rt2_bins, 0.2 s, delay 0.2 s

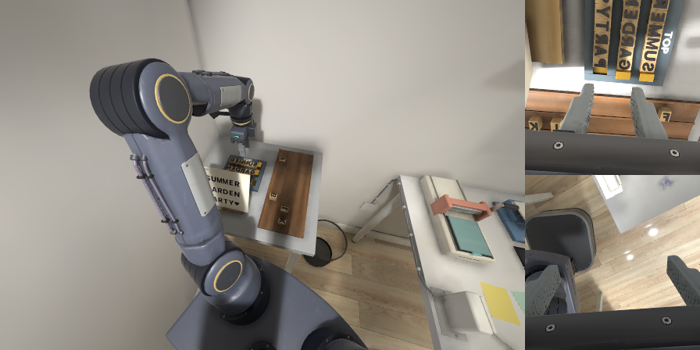R 296 -419 1235, 0 0 -100, 0 -100 0, 110. L 403 394 989, 0 -1 -100, 93 38 0, 37. Base. Head 36 52. Camera 32 44 1483, 50 36 -79, 59 -81 0

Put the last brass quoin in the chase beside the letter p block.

0 128 128 128 128 128 128 0 108 128 138 128 128 128 169 128 128 128 128 128
